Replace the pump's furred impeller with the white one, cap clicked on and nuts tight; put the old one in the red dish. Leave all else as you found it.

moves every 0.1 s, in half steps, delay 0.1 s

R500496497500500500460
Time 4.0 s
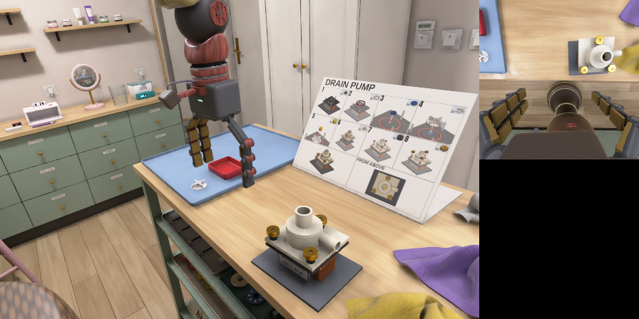C525 R483569380499600499563500422132e428433322

R503498495500510500460
R511502491503524500460
R523508484503544500500
R531512480501562498500
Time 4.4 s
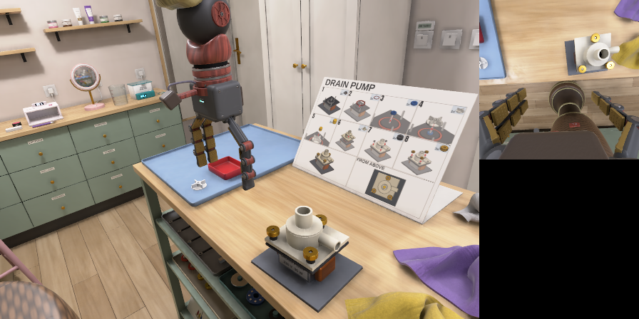C525 R485570380499600500554500416130e428433322

R538514478500574500460
R539518476500578500460
R542520475500580500460
R540522477501580498460
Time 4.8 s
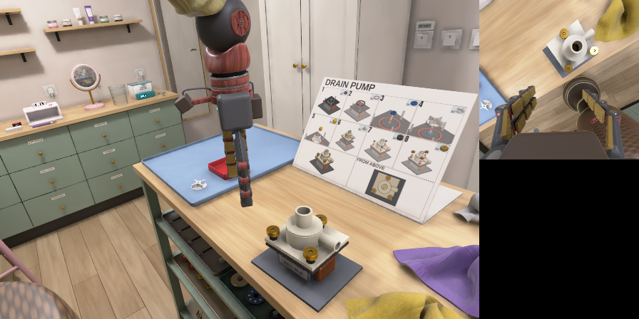C525 R491573376499600500512500401102e433435323

R538526478501578498460
R535532478500572500460
R527536482500556500460
R518538488501534498468
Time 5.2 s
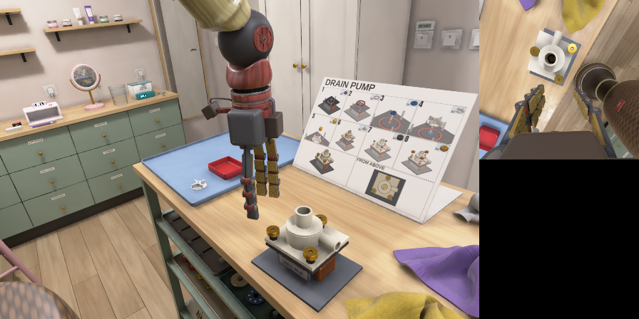C525 R499579372500600500458500409065e439438324

R506526495501514498500
R500510497
hold
hold
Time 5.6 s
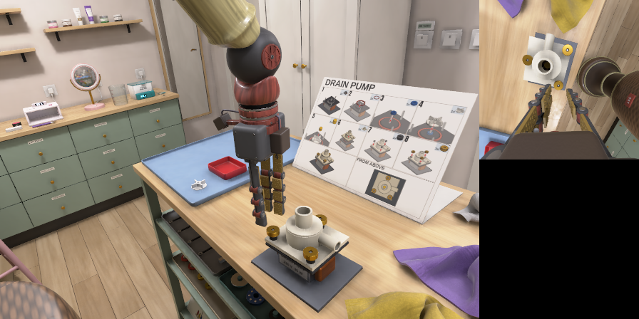C525 R502585371500600500444500417034e443440326

R500496497500500500500
hold
R500498497
hold
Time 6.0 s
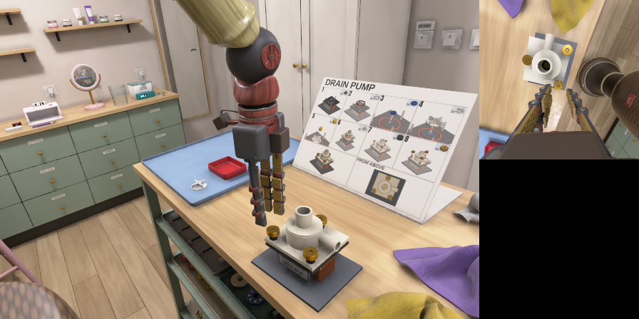C525 R502585371500600500444500417034e443440326

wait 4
R500494497
R499494494
hold
hold
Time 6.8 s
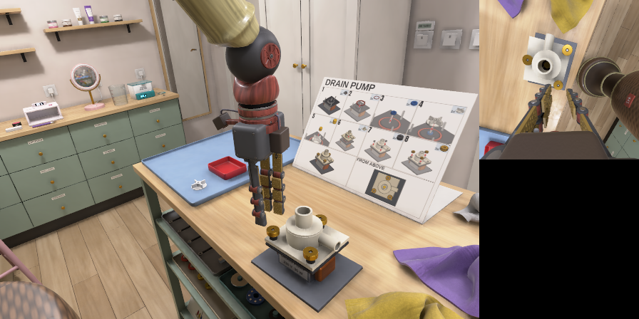C525 R502585371500600500444500417034e443440326

hold
R500510500
R502522501
R503532500
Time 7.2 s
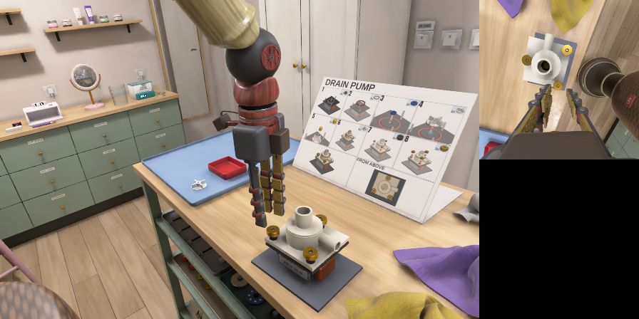C525 R502586371500600500444500417034e443440326

R504532498
R501526496
R501518496
R501506496
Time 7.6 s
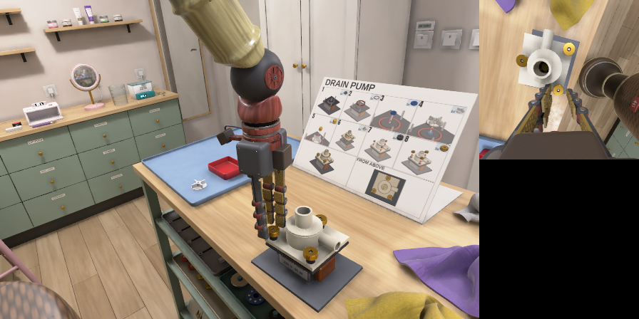C525 R502592371499600500444500417034e447444329

hold
hold
hold
R501498498500500500477
hold
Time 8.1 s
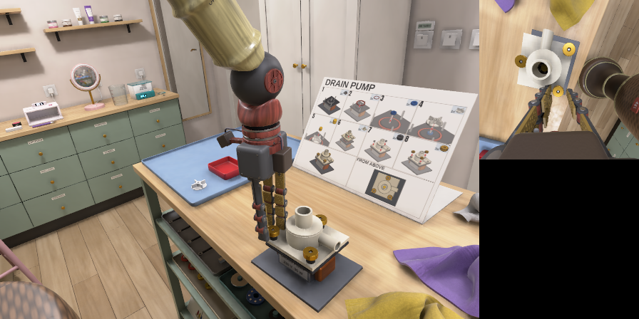C525 R502593371500600500444500417034e447444329

hold
hold
hold
hold
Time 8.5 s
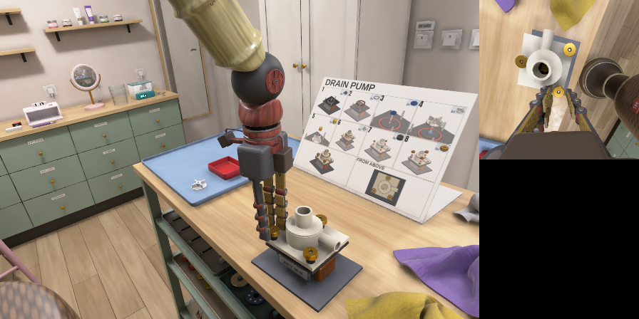C525 R503594371500600500444500417027e448444329

hold
hold
hold
hold
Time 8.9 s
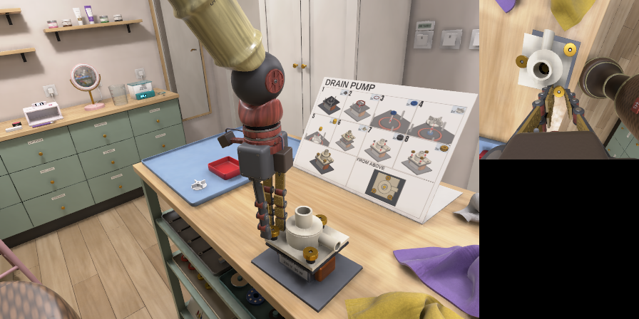C525 R503594371500600500444500417023e448444329

R496496495498474499500
R496496492498426499500
R496496492498388499500
R497496490500374500500
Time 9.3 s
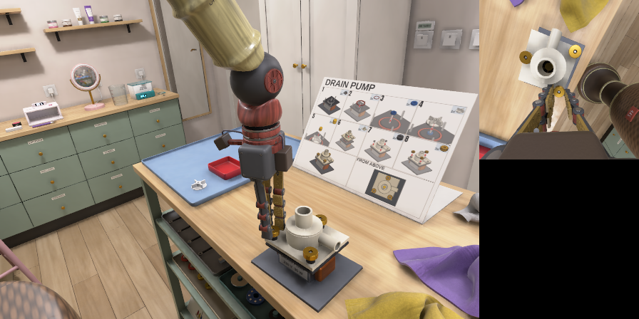C525 R503594371501600500463500407022e447444329

R498496489497376500500
R500496490497382500500
R500496490497402500514
R499496492498430499510
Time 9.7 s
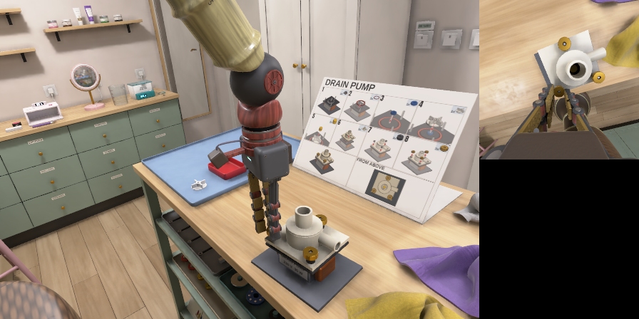C525 R503594369500600500546500411022e447444328

R496496492498484499500
R491496496499554502500
R488496499499604502500
R494498505500624500500
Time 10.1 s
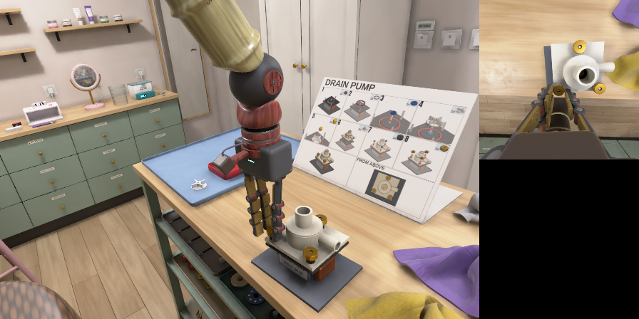C525 R502593369500600500557500418029e447444328

R499498509500626500500
R501498508502626501500
R503498507502614501500
R502496504502592501500
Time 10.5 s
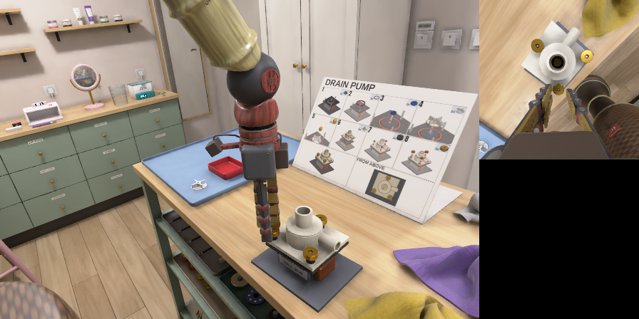C525 R501594371500600500474500403032e447444329

R500496503502568501486
R502496501501552498500
R500498497501508498500
R497496493500442500500
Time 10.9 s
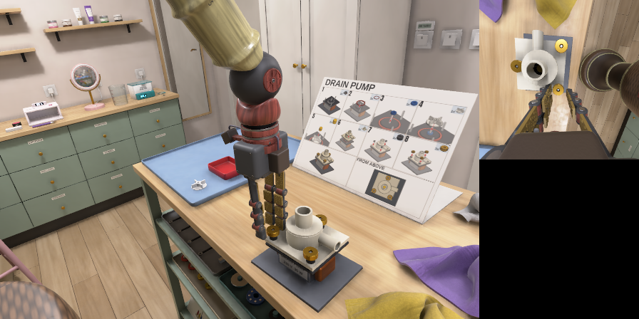C525 R502594372500600500428500430032e447444330

R495496489500392500500
R496496488498376499500
R496498485498374499500
R498498486497372500500
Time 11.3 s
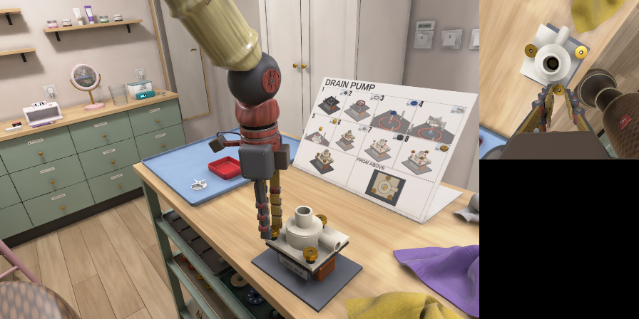C525 R502593371501600500478500402024e446444329

R500498486497372500491
R503498485497372500500
R504498488498392499509
R504498491498424499500
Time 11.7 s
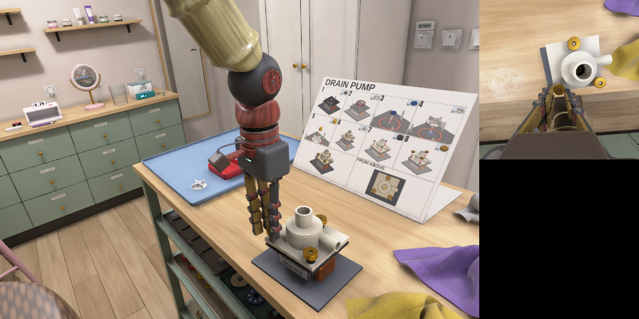C525 R502593369500600500563500422023e446444328

R499498494498484499500
R496498499499556502500
R493498503499608502500
R495496507500626500500
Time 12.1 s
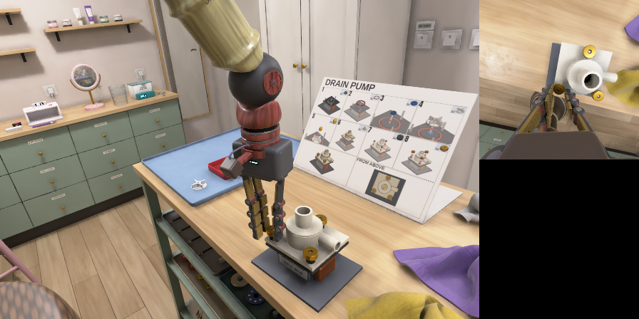C525 R502593368500600500574500433026e447444328

R497496508500628500500
R499496509502628501500
R500498510502628501500
R503498510503626500500
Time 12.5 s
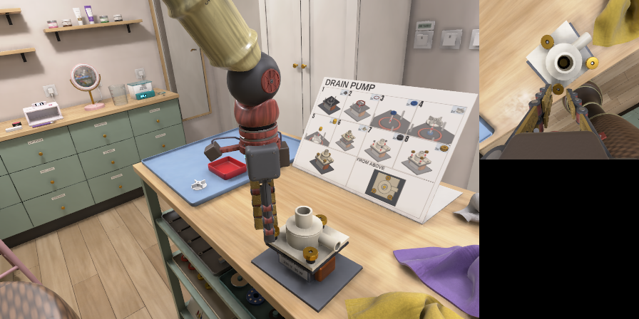C525 R501593370500600499506499400032e446444329

R504498505501608498486
R502496501502576501500
R500496497502516501500
R497496493500444500500
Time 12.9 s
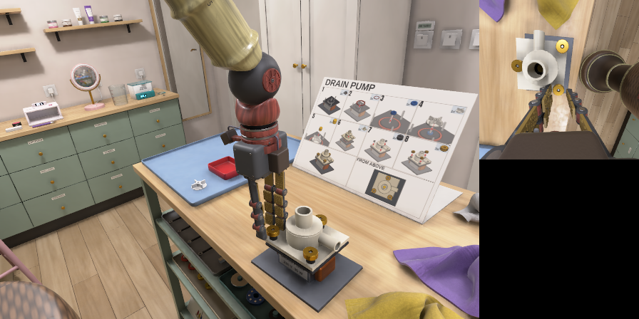C525 R502594372500600500429500430032e447445330

R495496489498394499500
R493498485498374499500
R496498485498372499500
R499498484497372500493
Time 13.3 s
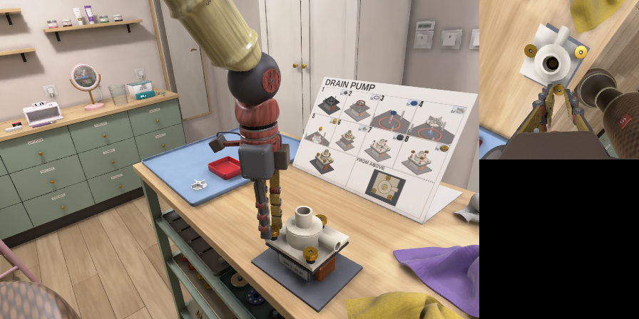C525 R502593371501600500478500402023e446444329

R500498486497372500504
R503498485497372500500
R504498488498392499514
R502498490498424499509
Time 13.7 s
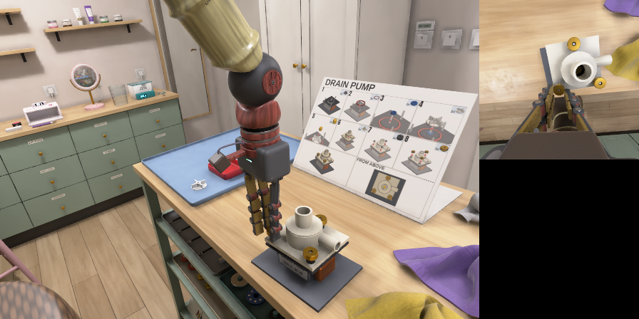C525 R502593369500600501563501422022e446444328

R501496496498484499500
R496496502498556499500
R494496505500606500500
R494496508502626501500
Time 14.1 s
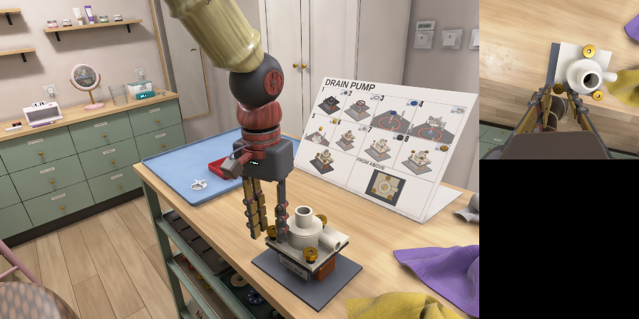C525 R502593368500600500574500433033e446444328

R497496508502628501500
R499498509502628501500
R500498507502628501500
R500498507502628501500
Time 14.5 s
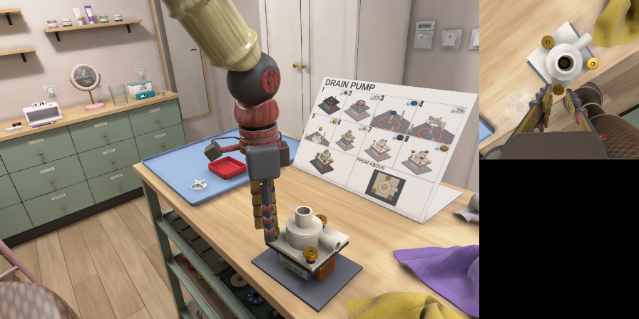C525 R501593370500600500495500400032e446444329

R501496506502608501486
R502496504502576501500
R501496498500516500500
R497498493500444500500
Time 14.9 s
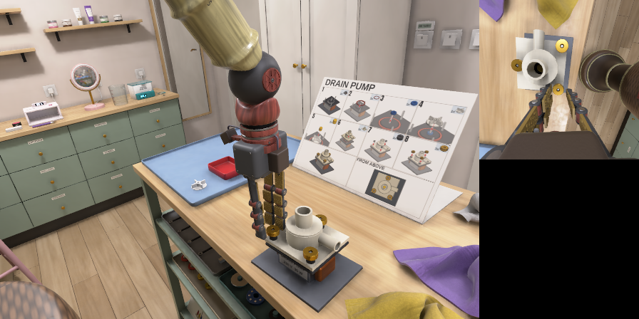C525 R502593372500600500429500430032e447445329

R495498489500392500500
R493498485500374500500
R496498485498372499500
R499498484498372499493
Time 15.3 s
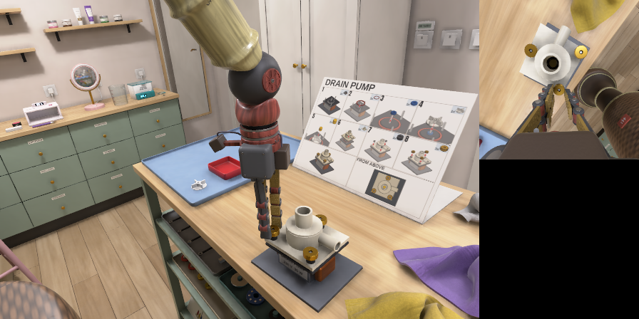C525 R502593371500600500468500405023e446444329

R500498486498372499504
R503498485497374500500
R504498488498392499514
R502498490497424498510
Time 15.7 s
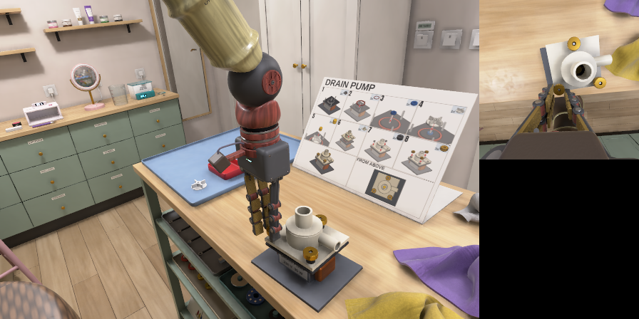C525 R502593369500600501562501422022e446444327

R502496494498458499500
R501496498498482499500
hold
hold
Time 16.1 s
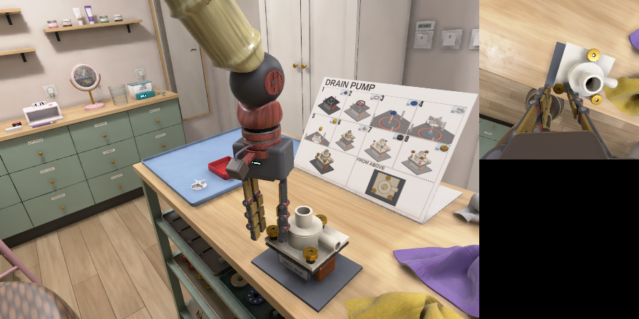C525 R502593368500600500587500450036e447444327

hold
hold
hold
R496496499502550501500
R493496503502600501500
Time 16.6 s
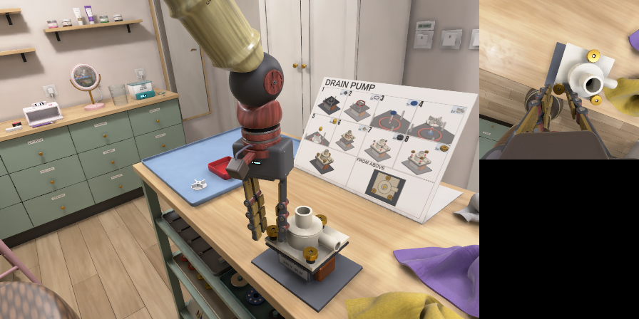C525 R502593368500600500586500449033e446444327

R493496507502626501500
R494498508502626501500
R497498508502626501500
R500498507502628501500
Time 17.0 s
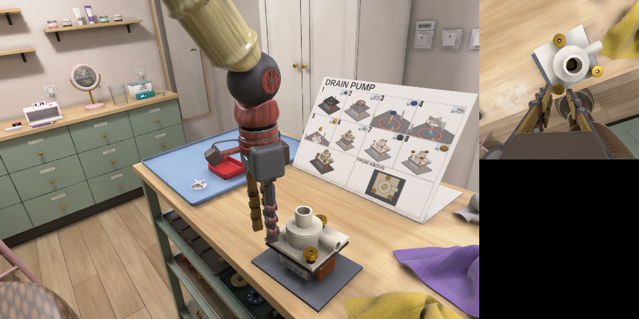C525 R501593369500600500517500401032e446444328

R501496508502628501500
R503496507502622501486
R504496505500592500500
R503496502500550500500
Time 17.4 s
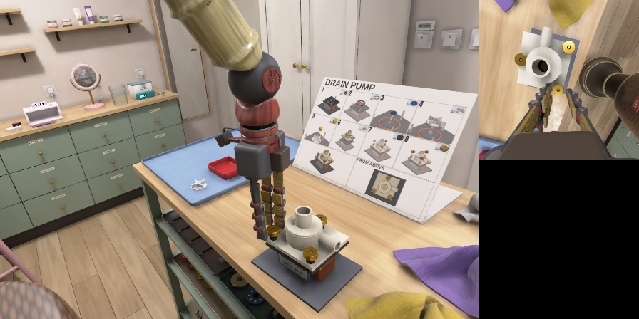C525 R502593371500600500436500423032e446445329

R500498497500478500500
R494498491500416500500
R492498487500380500500
R493498485500372500491
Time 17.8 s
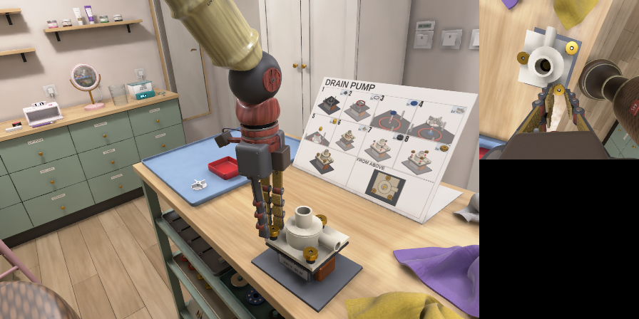C525 R502593371500600500457500410023e446445329

R496498485498372499500
R499498484498372499500
R503498485497372500500
R505498486497378500515
